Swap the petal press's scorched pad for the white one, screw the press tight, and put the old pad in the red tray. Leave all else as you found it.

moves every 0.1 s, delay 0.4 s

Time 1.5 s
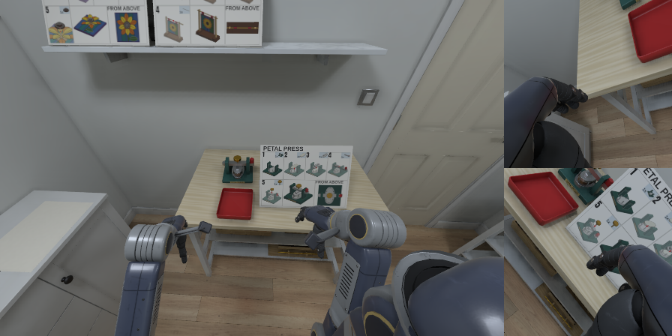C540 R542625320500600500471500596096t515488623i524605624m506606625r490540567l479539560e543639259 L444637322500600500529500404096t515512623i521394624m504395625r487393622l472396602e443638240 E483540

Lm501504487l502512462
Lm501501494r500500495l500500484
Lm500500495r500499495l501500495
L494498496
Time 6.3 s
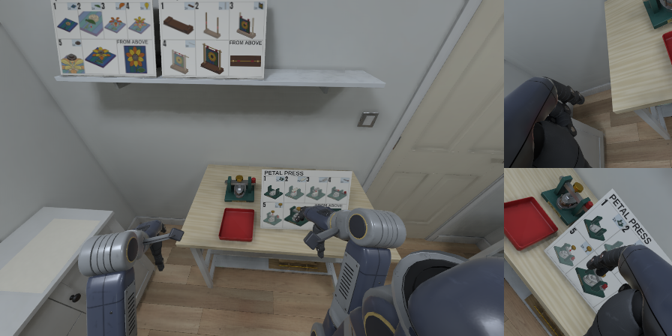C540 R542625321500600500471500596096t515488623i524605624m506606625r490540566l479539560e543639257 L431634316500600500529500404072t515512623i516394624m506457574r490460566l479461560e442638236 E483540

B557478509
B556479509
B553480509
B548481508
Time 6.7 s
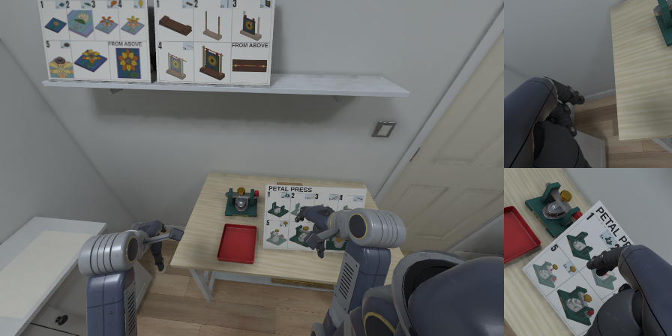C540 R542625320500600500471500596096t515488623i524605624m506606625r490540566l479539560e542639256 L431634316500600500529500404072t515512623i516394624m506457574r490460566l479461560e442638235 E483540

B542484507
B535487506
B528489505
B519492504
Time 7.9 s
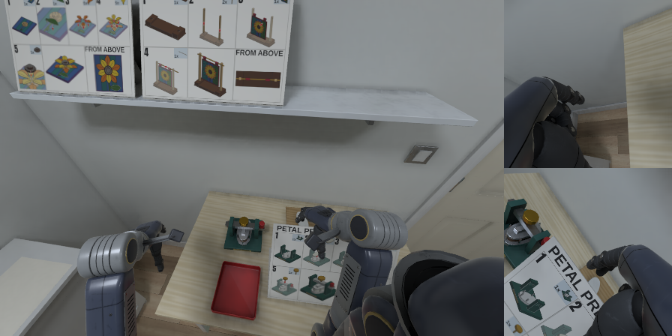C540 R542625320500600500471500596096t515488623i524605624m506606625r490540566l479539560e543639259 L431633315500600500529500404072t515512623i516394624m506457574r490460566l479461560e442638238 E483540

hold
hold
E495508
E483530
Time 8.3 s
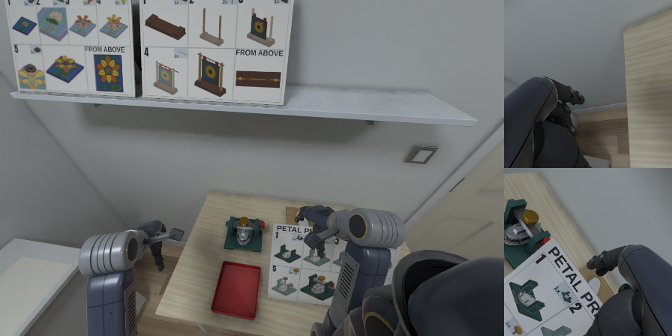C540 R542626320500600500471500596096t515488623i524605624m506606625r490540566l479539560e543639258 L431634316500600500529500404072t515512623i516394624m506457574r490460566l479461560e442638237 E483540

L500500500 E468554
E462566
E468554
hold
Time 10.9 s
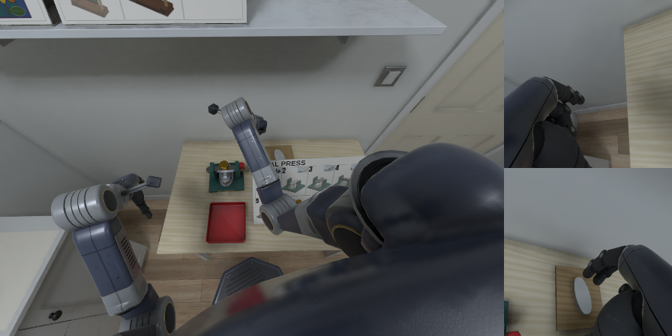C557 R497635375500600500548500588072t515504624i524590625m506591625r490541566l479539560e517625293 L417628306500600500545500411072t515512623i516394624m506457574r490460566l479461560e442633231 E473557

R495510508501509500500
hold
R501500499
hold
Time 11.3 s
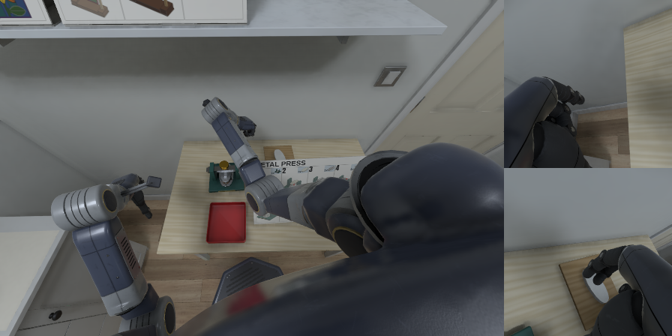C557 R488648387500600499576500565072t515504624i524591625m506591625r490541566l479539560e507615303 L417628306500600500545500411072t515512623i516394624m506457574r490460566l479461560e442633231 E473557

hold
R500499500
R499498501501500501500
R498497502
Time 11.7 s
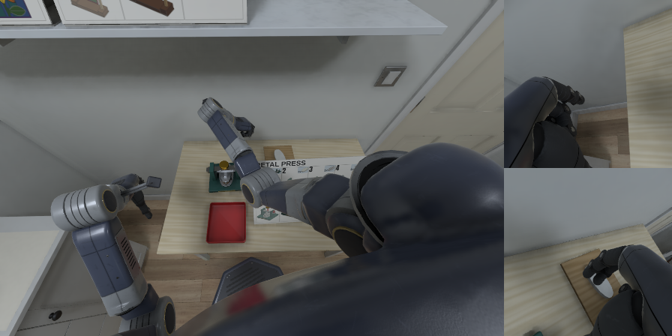C557 R486651389501600500581499559072t515504624i524591625m506591625r490541566l479539560e505612306 L417628306500600500545500411072t515512623i516394624m506457574r490460566l479461560e442633231 E473557

R497495503502499502500e504498506
R495493506503499503500e507498508
R494493507504499503500e506497509
R492492508504499504500e507496510
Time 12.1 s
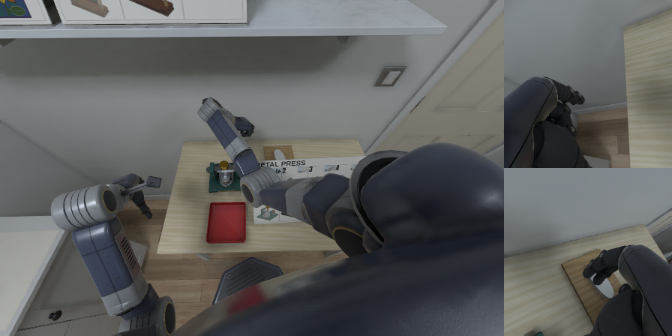C557 R486650390500600501581500559072t515504624i524591625m506591625r490541566l479539560e505612306 L417628306500600500545500411072t515512623i516394624m506457574r490460566l479461560e442633231 E473557

R491491509504499504500e508495512
R492491509504498504500e510495513
R492492508504498504500e512495513
R493493508504499505500e513494514
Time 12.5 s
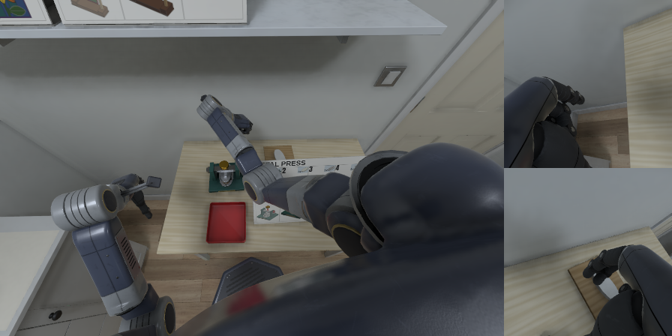C557 R484648393497600505580500560072t515504624i524591625m506591625r490541566l479539560e507611309 L417628306500600500545500411072t515512623i516394624m506457574r490460566l479461560e442633231 E473557

R494495508504499504500e514493514
R496498507503498504500e515492515
R499501506502499503500e517491515
R502503505501499503500e518491515
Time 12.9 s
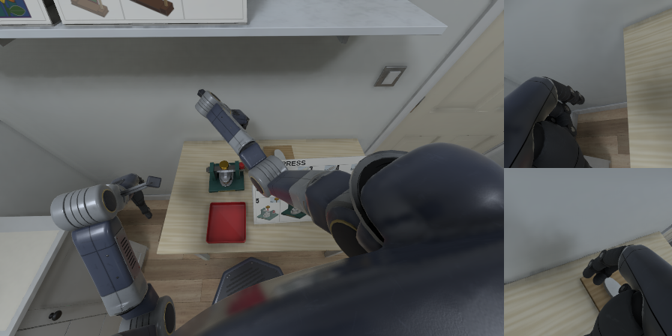C557 R479645397491599511579501562072t515504624i524591625m506591625r490541566l479539560e512609314 L417628306500600500545500411072t515512623i516394624m506457574r490460566l479461560e442633231 E473557

R505507503501500502500e519491514
R510511502500501501500e520491513
R515514501499502501500e521490513
R519517499498503501500e522490512
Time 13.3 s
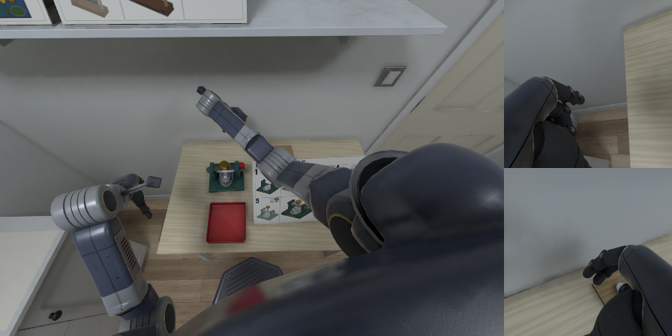C557 R477644401485598515578502563072t515504624i524591625m506591625r490541566l479539560e519606320 L417628306500600500545500411072t515512623i516394624m506457574r490460566l479461560e442633231 E473557

R523519498497503500500e521489511
R528521497496504499500e520489510
R532522495496506498500e520489509
R535523494496507497500e519489508
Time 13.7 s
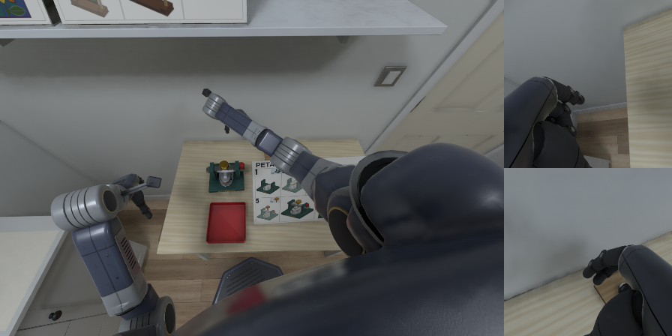C557 R481649403484597516578503562072t515504624i524591625m506591625r490541566l479539560e528603326 L417628306500600500545500411072t515512623i516394624m506457574r490460566l479461560e442633231 E473557

R538522493496507497500e518489507
R540522492495508497500e518489505
R541520491495509497500e517489504
R541519490496509497500e516491503
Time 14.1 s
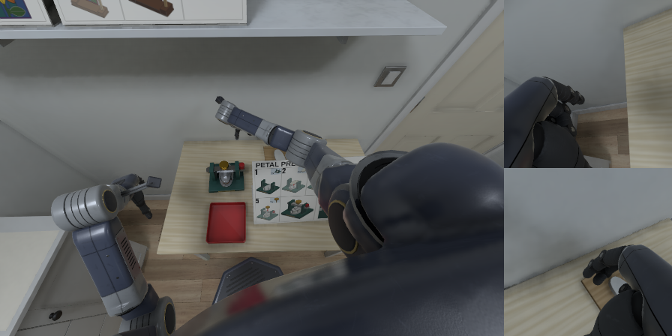C557 R493659401486598512583505556072t515504624i524591625m506591625r490541566l479539560e538599330 L417628306500600500545500411072t515512623i516394624m506457574r490460566l479461560e442633230 E473557

R540517490497508497500e514492503
R537514489497508497500e512493502
R534512489497507497500e510494501
R530510490497507497500e507495501
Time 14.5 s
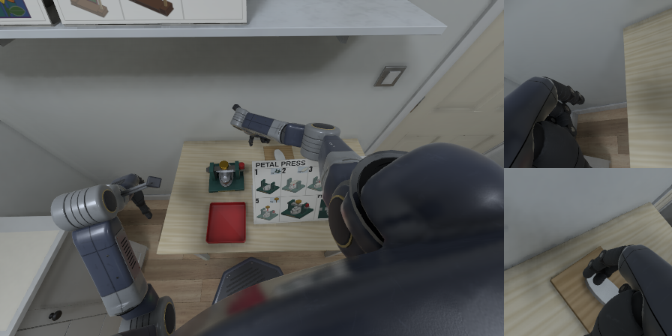C557 R510669398492599506589505545072t515504624i524591625m506591625r490541566l479539560e546594332 L417628306500600500545500411072t515512623i516394624m506457574r490460566l479461560e442633231 E473557

R526507492498506497500e505496501
R521505493498505498500e504497501
R515503494499503498500e502498501
R509502495499502499500e501499500
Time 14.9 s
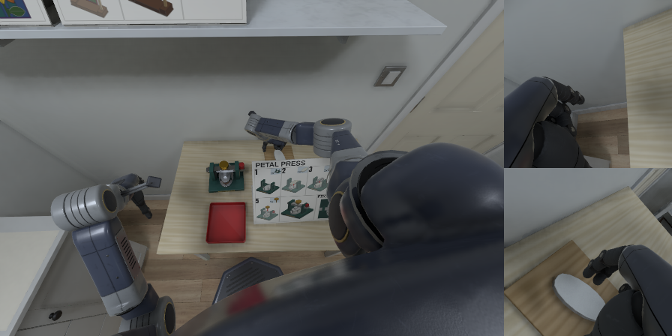C557 R527676394496600503594503534072t515504624i524591625m506591625r490541566l479539560e553591333 L417628306500600500545500411072t515512623i516394624m506457574r490460566l479461560e442633230 E473557

hold
hold
hold
hold
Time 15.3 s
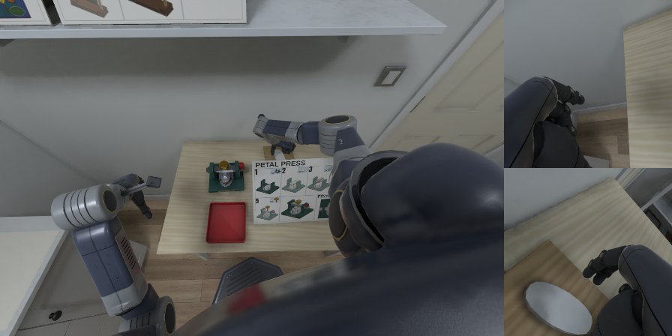C557 R536679391500600500596500527072t515504624i524591625m506591625r490541566l479539560e556589333 L417628306500600500545500411072t515512623i516394624m506457574r490460566l479461560e442633231 E473557

hold
R500498498
hold
R500498498
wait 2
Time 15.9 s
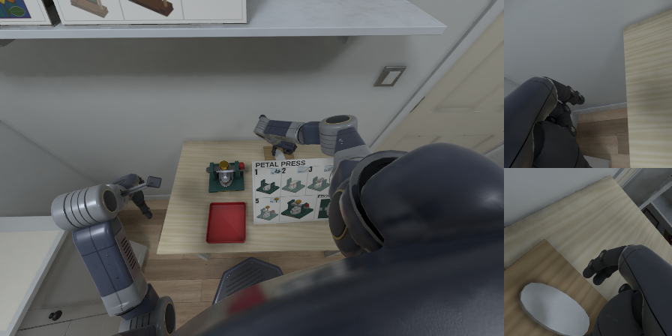C557 R537680391500600500596500526072t515504624i524591625m506591625r490541566l479539560e556589333 L417628306500600500545500411072t515512623i516394624m506457574r490460566l479461560e442633231 E473557

R500510499
R500521499501500500500
R499524499
R499521499
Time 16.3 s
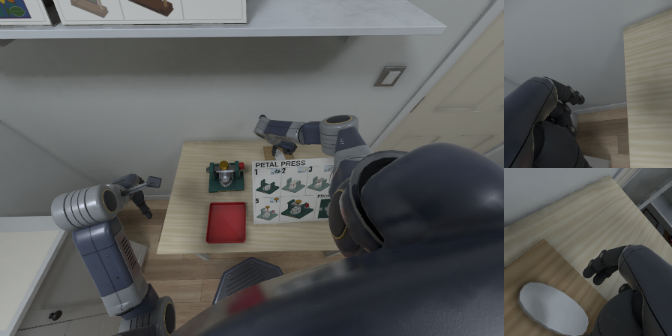C557 R537679390500600500597500526072t515504624i524591625m506591625r490541566l479539560e557589333 L417628306500600500545500411072t515512623i516394624m506457574r490460566l479461560e442633231 E473557

R499518499
R500513499
R500506499
hold
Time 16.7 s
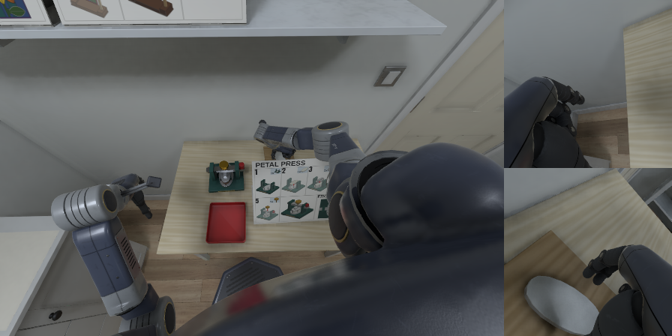C557 R537688391500600500597500526072t515504624i524591625m506591625r490541566l479539560e553594331 L417628306500600500545500411072t515512623i516394624m506457574r490460566l479461560e442633231 E473557

hold
Rm501500500
Rt500504500i500496500m501496500
Rt500512500i500488500m500488500
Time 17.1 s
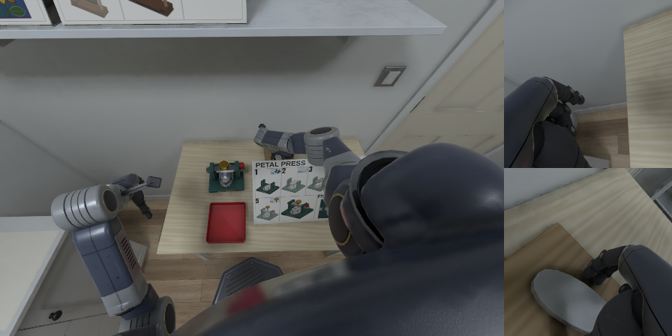C557 R537693391500600500597500526072t515504624i524591625m506591625r490541566l479539560e548597330 L417628306500600500545500411072t515512623i516394624m506457574r490460566l479461560e442633231 E473557

R500499498500501500500t500512500i500488500m500488500
Rt500511500i500488500m500488500
R500499499500500500500t500499500i500499500m500499500
Rt500505499i500497499m500498499r500500499l500500499
R500497499t501512498i499495499m500497499r500500497l501500497
R500487499t501517498i499492499m500493499
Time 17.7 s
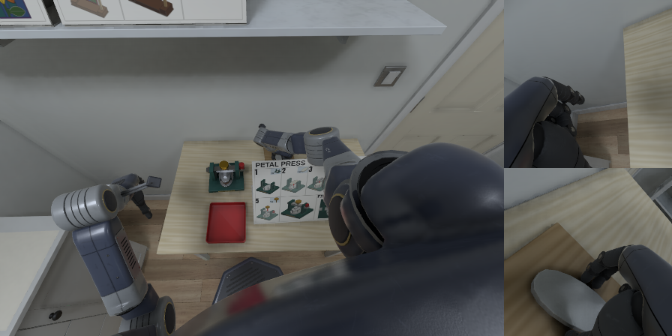C557 R537693391500600500597500526054t515513624i524581625m506582625r490541566l479539560e548597330 L417628306500600500545500411072t515512623i516394624m506457574r490460566l479461560e442633231 E473557

R500475499t501514498i499492499m500494499r500500497l501501497e515484507
R500463499t501516498i499488499m500491499r500500497l501501497e521477508
R501455498500499500500m500491498e523475507
R500450498r500500497l500500498e523473505
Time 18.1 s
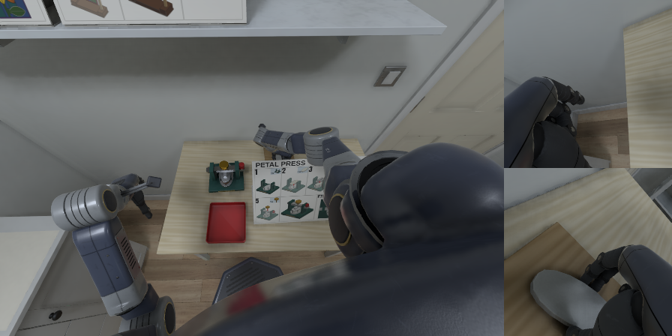C557 R537692391500600500597500526047t515516624i524578625m506578625r490541565l479539558e548597330 L417628306500600500545500411072t515512623i516394624m506457574r490460566l479461560e442633231 E473557

R500448498500500500500t501518497l500500498e519474505
R500449499r500501497l500500498e515475504
R500452500e512476503
R499462499t502518497r500501498l500501498e507480503
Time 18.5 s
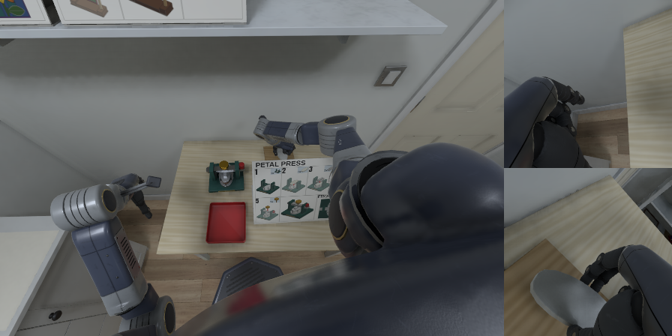C557 R537678391500600501596500526046t515516624i524577625m506577625r490541561l479540555e557588333 L417628306500600500545500411072t515512623i516394624m506457574r490460566l479461560e442633231 E473557

R499472498
R500485498
R500495499r499501499l500501499
hold
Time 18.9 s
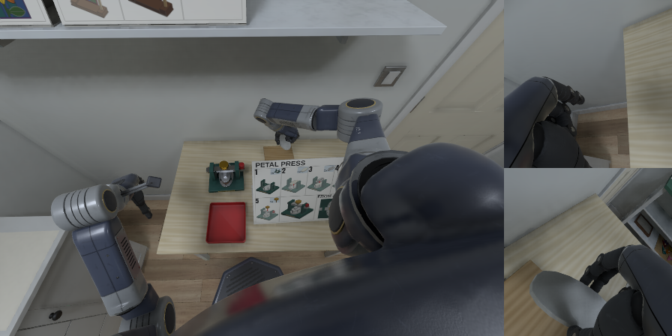C557 R537656391500600501596500526045t514516624i524577626m507576625r490541558l479540553e565577335 L417628306500600500545500411072t515512623i516394624m506457574r490460566l479461560e442633231 E473557

hold
hold
R497499498500499500500
R490500498500497500500
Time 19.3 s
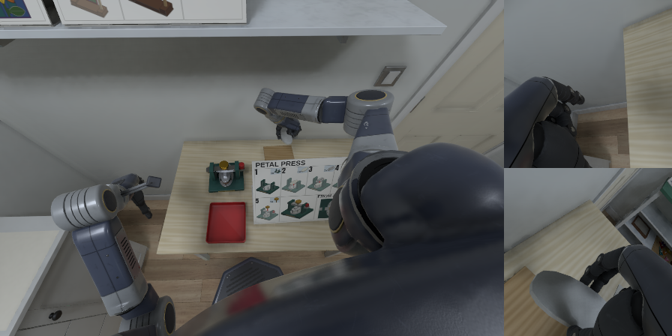C557 R537649391500600501596500526045t515516624i524577626m507576625r490542557l478541551e567573335 L417628306500600500545500411072t515512623i516394624m506457574r490460566l479461560e442633231 E473557

R480501498500493500500
R470503497500489500500e485511503
R459504494500485500500e481514503
R449504491500481500500e477514503
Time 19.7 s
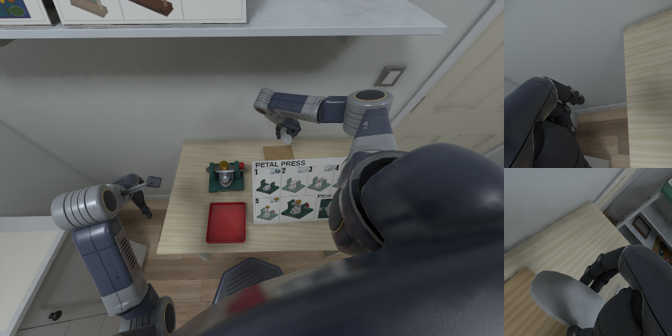C557 R536649391500600500596500527045t515516624i524577626m507576625r490542556l478542551e567573335 L417628306500600500545500411072t515512623i516394624m506457574r490460566l479461560e442633231 E473557

R439503488501476500500e472516503
R428502483501471500500e469519501
R419500477500465500500e466523498
R414498470500461500500e466525494
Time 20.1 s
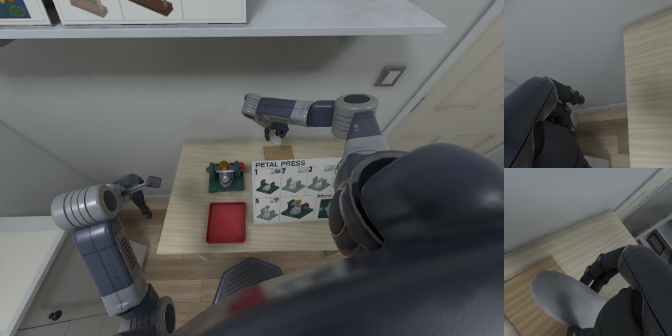C557 R521650389500600500589500545045t515516624i524577626m507576625r490542556l478542551e561576336 L417628306500600500545500411072t515512623i516394624m506457574r490460566l479461560e442633231 E473557

R417496466500460501500e468527490
R425495464500460501500e473528487
R435495463501462501500e477529484
R442495463501463501500e480530481
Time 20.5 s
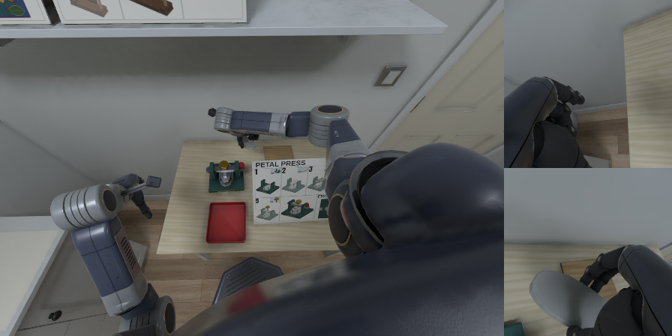C557 R489651382501600500559500581045t515516624i524577626m507576625r490542556l478542551e548584336 L417628306500600500545500411072t515512623i516394624m506457574r490460566l479461560e442633231 E473557

R449495465500465501500e482530478
R456496466500467501500e484529476
R461498467500468501500e485528474
R466500468500470501500e485527472
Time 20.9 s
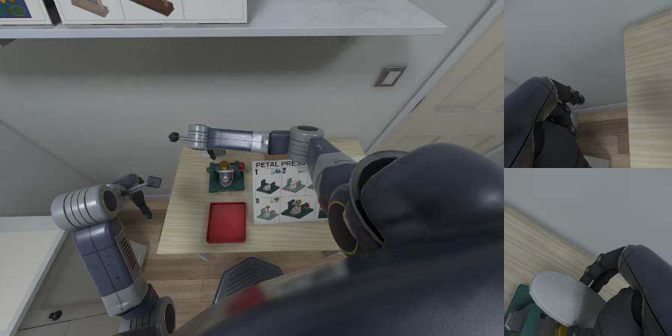C557 R457649366500600500504500600045t515516624i524577626m507576625r490542556l478542551e536596331 L417628306500600500545500411072t515512623i516394624m506457574r490460566l479461560e442633231 E473557

R471503469500471501500e486525470
R476505471501472500500e487523469
R480508472501474500500e488520469
R484511474500476501500e489518469
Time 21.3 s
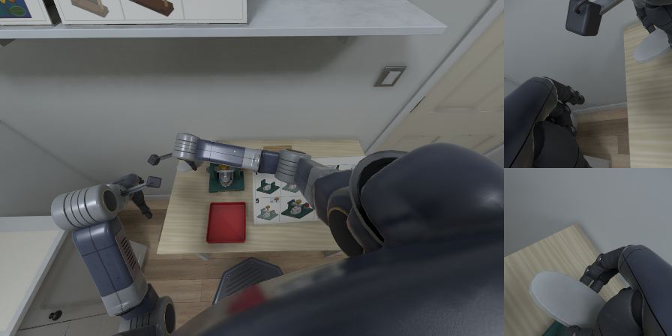C557 R438648352500600499455500589045t515516624i524577626m507576625r490542556l478542551e528609321 L417628306500600500545500411072t515512623i516394624m506457574r490460566l479461560e442633231 E473557

R488514476500477501500e491515470
R493516478500478500500e493513472
R496518480500480500500e494511474
R499521483501482501500e496510476
